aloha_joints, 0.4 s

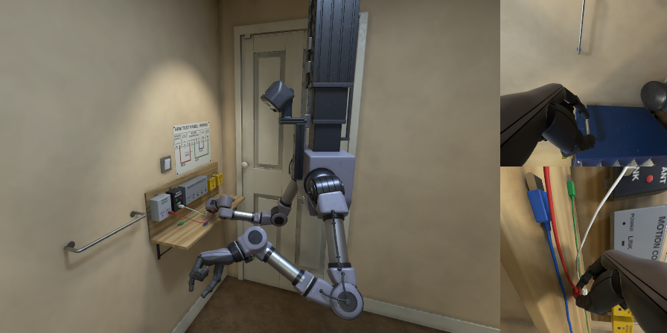R joints 15 8 84 -45 -61 9, 554 -473 848, -3 -74 -67, 97 -20 17, 1, tips 12 35 125, 21 59 126, 5 44 64, -12 41 57, -27 39 52. L joints -9 38 135 -7 -69 -4, 459 442 997, 38 65 -66, -92 32 -22, 16, tips 15 -25 124, 22 -68 126, 5 -43 74, -11 -40 66, -27 -38 59. Torso joints 566. Base. Camera 295 1108 1532, 1 -97 -24, -100 -1 0
[-0.163, 0.662, 2.357, -0.115, -1.197, -0.071, 0.16, 0.015, -0.025, 0.124, 0.022, -0.068, 0.126, 0.005, -0.043, 0.074, -0.011, -0.040, 0.066, -0.027, -0.038, 0.059, 0.254, 0.146, 1.468, -0.790, -1.056, 0.153, 0.01, 0.012, 0.035, 0.125, 0.021, 0.059, 0.126, 0.005, 0.044, 0.064, -0.012, 0.041, 0.057, -0.027, 0.039, 0.052, 0.566, 0.000, 0.000, 0.000]

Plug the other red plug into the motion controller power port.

[-0.162, 0.661, 2.357, -0.116, -1.198, -0.072, 0.16, 0.015, -0.025, 0.124, 0.022, -0.068, 0.126, 0.005, -0.044, 0.074, -0.011, -0.040, 0.066, -0.027, -0.038, 0.059, 0.219, 0.199, 1.646, -0.490, -0.955, -0.142, 0.01, 0.017, 0.053, 0.119, 0.020, 0.041, 0.119, 0.005, 0.045, 0.063, -0.012, 0.042, 0.056, -0.027, 0.040, 0.051, 0.566, 0.000, 0.000, 0.000]
